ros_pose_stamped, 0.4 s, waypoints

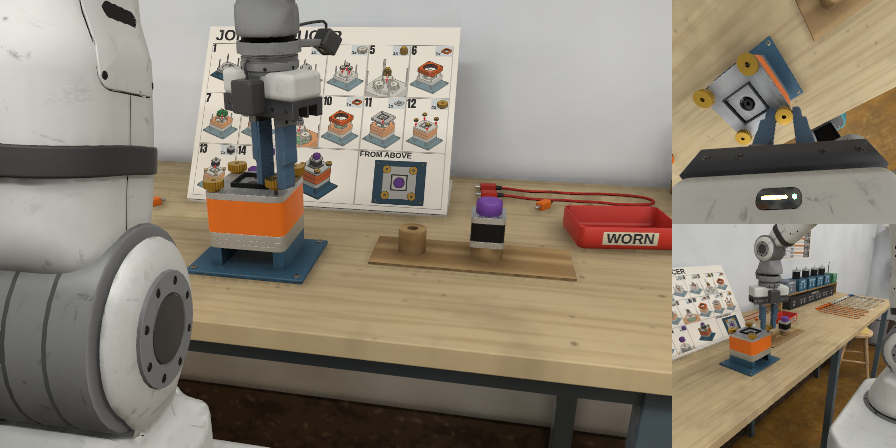R 461 10 125, 0 -1 -100, -47 -88 0, 23. Base. Camera -222 -220 334, 91 21 -35, 22 -97 -1
pose: {position: {x: 0.4609, y: 0.0096, z: 0.1249}, orientation: {x: 0.970, y: -0.244, z: 0.003, w: 0.003}}
gripper: {position: 0.0234}
base: {forward: 0.0000, left: 0.0000, turn_left: 0.000}

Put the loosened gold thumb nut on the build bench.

pose: {position: {x: 0.4611, y: 0.0095, z: 0.1287}, orientation: {x: 0.970, y: -0.245, z: 0.003, w: 0.003}}
gripper: {position: 0.0185}
